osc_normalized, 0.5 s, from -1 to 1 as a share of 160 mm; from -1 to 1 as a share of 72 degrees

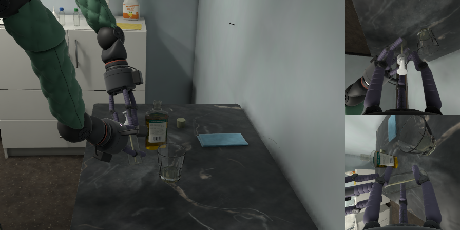R 561 67 104, 58 60 -54, 44 -80 -41, 51. L 539 98 158, 20 -51 -84, 71 67 -24, 47. Camera 535 -913 648, 11 90 -42, 99 -10 5

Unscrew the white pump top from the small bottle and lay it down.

[0.000, 0.000, 0.000, 0.000, 0.000, 0.000, 0.18, 0.001, -0.005, -0.009, 0.005, 0.002, -0.001, 0.87]
